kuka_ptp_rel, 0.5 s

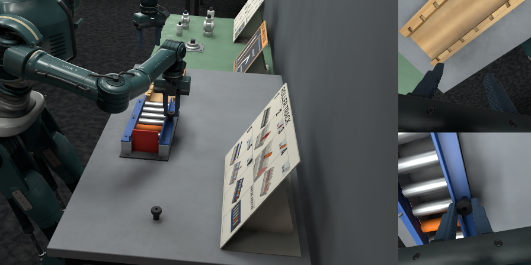R joints 76 14 -79 86 -103 96 159, 466 -9 84, 0 0 -100, 100 2 0, 24. L joints 86 94 -81 123 93 -94 -20, 322 411 152, 0 0 -100, -76 -65 0, 66. Torso joints 407. Base. Camera 649 -1512 858, -5 87 -49, 99 9 5

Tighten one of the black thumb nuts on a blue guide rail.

R: PTP_REL {A1 -0.01, A2 0.00, A3 0.00, A4 0.01, A5 0.00, A6 0.00, A7 0.51}
R: GRIP(38.6)
